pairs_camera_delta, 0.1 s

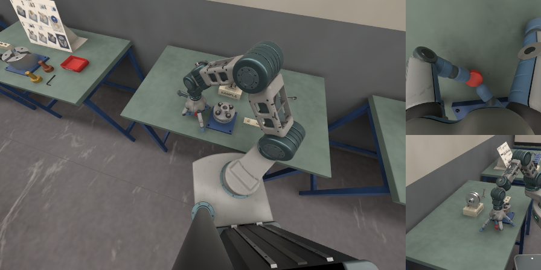R -36 -121 805, 0 42 91, 95 -28 13, 22, tips 0 -20 127, 115 0 146, 0 21 127, -115 0 146. Base. Camera 683, 0 -42 -91

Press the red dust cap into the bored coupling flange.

position x=+0 y=+0 z=-1 rotation rx=-0.1 ry=+0.0 rz=+0.0 grip=-15 thumb thumb_x=+0 thumb_y=+4 thumb_z=-3 index index_x=-6 index_y=+0 index_z=+4 middle middle_x=+0 middle_y=-6 middle_z=-5 ring ring_x=+6 ring_y=+0 ring_z=+4 | base forward=+0 left=+0 turn_left=+0.0
